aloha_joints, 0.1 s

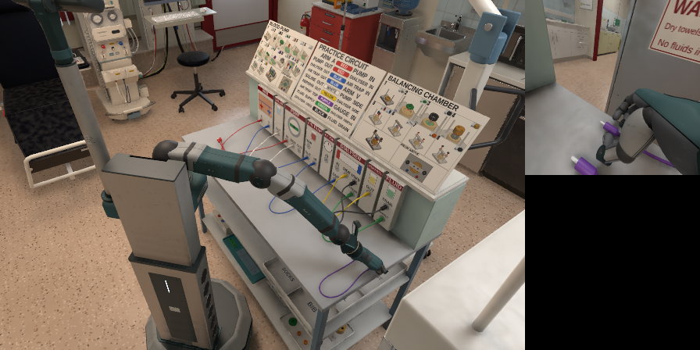R joints 94 85 49 1 41, 44 -781 857, 38 -27 -88, -58 -82 0, 18, tips 17 23 106, 17 69 107, 6 43 74. Torso joints 772. Base. Camera -825 -526 1978, 75 16 -64, 21 -98 0
[1.634, 1.478, 0.848, 0.026, 0.720, 0.19, 0.017, 0.023, 0.106, 0.017, 0.069, 0.107, 0.006, 0.043, 0.074, 0.772, 0.000, 0.000, 0.000]

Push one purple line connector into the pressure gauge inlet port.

[1.634, 1.505, 0.820, 0.025, 0.720, 0.18, 0.017, 0.024, 0.106, 0.017, 0.068, 0.107, 0.006, 0.044, 0.074, 0.772, 0.000, 0.000, 0.000]
